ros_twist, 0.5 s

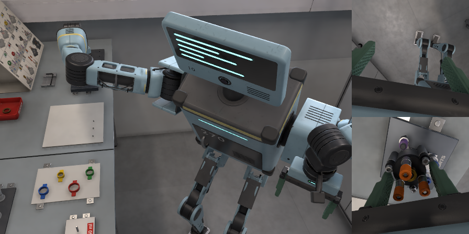R 34 -773 73, -1 0 -100, -94 33 1, 60. L 319 292 244, 0 0 -100, 0 -100 0, 110. Base. Camera 909 260 951, -65 -38 -66, -53 85 3

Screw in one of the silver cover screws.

right_twist: {linear: {x: 0.011, y: -0.012, z: 0.112}, angular: {x: 0.06, y: 0.00, z: 0.27}}
right_gripper: {position: 0.020}
left_twist: {linear: {x: 0.000, y: 0.000, z: 0.000}, angular: {x: 0.00, y: 0.00, z: 0.00}}
left_gripper: {position: 0.110}
cmd_vel: {linear: {x: 0.000, y: 0.000}, angular: {z: 0.000}}
